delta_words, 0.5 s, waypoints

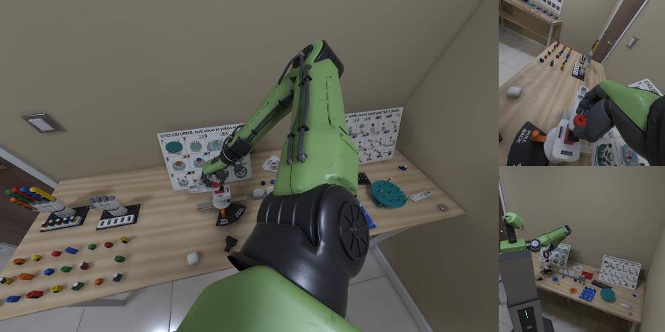R -139 563 377, -3 99 -10, -100 -3 4, 23, tips 14 27 124, 24 64 125, 6 64 125, -10 41 58. Base. Head -58 50. Camera 757, 0 77 64, 100 0 0

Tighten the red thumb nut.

R right 1 near 1 tipaway 4 ccw 9 tipright 1 open 8t501498500i500506500m500506500r500499507 B500500500
